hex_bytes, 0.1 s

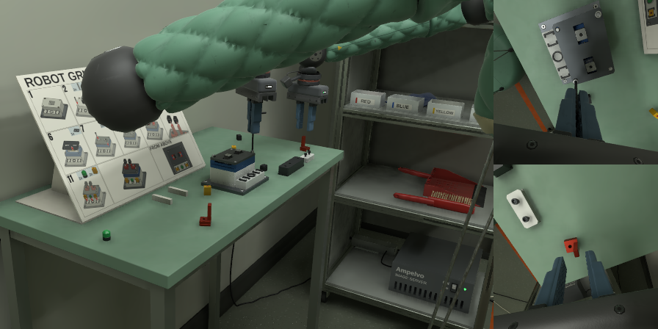R 184 349 1427, 0 100 0, -76 0 65, 26. L 29 293 1156, 0 100 0, -48 0 87, 3. Base. Camera 1224, 1 32 95, 100 -4 0

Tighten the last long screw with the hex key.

800800800800800800C318008008008017FCAABFFF800800800
